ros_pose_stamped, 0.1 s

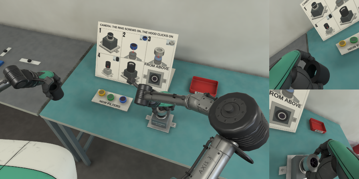R 531 -285 902, 0 0 -100, 60 -80 0, 27, tips 15 17 124, 15 74 125, 7 44 71, -10 40 63, -21 39 57. L 595 179 972, 0 0 -100, -99 17 0, 49, tips 15 -13 124, 24 -78 125, 6 -77 126, -10 -43 56, -22 -42 51. Camera 30 -218 1636, 64 5 -77, 1 -100 -6
right_pose: {position: {x: 0.5307, y: -0.2851, z: 0.9020}, orientation: {x: 0.950, y: 0.314, z: 0.000, w: 0.000}}
right_gripper: {position: 0.0269}
right_thumb: {thumb_x: 0.0151, thumb_y: 0.0172, thumb_z: 0.1243}
right_index: {index_x: 0.0152, index_y: 0.0744, index_z: 0.1254}
right_middle: {middle_x: 0.0067, middle_y: 0.0438, middle_z: 0.0712}
right_ring: {ring_x: -0.0100, ring_y: 0.0404, ring_z: 0.0632}
right_little: {little_x: -0.0213, little_y: 0.0391, little_z: 0.0571}
left_pose: {position: {x: 0.5949, y: 0.1790, z: 0.9719}, orientation: {x: 0.644, y: -0.765, z: 0.000, w: 0.001}}
left_gripper: {position: 0.0494}
left_thumb: {thumb_x: 0.0147, thumb_y: -0.0131, thumb_z: 0.1243}
left_index: {index_x: 0.0236, index_y: -0.0782, index_z: 0.1254}
left_middle: {middle_x: 0.0060, middle_y: -0.0768, middle_z: 0.1256}
left_ring: {ring_x: -0.0100, ring_y: -0.0433, ring_z: 0.0557}
left_little: {little_x: -0.0219, little_y: -0.0416, little_z: 0.0508}

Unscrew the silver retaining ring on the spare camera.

right_pose: {position: {x: 0.5300, y: -0.2840, z: 0.9036}, orientation: {x: 0.893, y: 0.451, z: 0.000, w: 0.000}}
right_gripper: {position: 0.0119}
right_thumb: {thumb_x: 0.0162, thumb_y: 0.0394, thumb_z: 0.1193}
right_index: {index_x: 0.0180, index_y: 0.0511, index_z: 0.1194}
right_middle: {middle_x: 0.0067, middle_y: 0.0438, middle_z: 0.0688}
right_ring: {ring_x: -0.0100, ring_y: 0.0404, ring_z: 0.0611}
right_little: {little_x: -0.0203, little_y: 0.0401, little_z: 0.0551}
left_pose: {position: {x: 0.5946, y: 0.1791, z: 0.9723}, orientation: {x: 0.644, y: -0.765, z: 0.000, w: 0.001}}
left_gripper: {position: 0.0344}
left_thumb: {thumb_x: 0.0190, thumb_y: -0.0553, thumb_z: 0.1122}
left_index: {index_x: 0.0213, index_y: -0.0558, index_z: 0.1199}
left_middle: {middle_x: 0.0068, middle_y: -0.0571, middle_z: 0.1193}
left_ring: {ring_x: -0.0103, ring_y: -0.0427, ring_z: 0.0558}
left_little: {little_x: -0.0215, little_y: -0.0416, little_z: 0.0507}
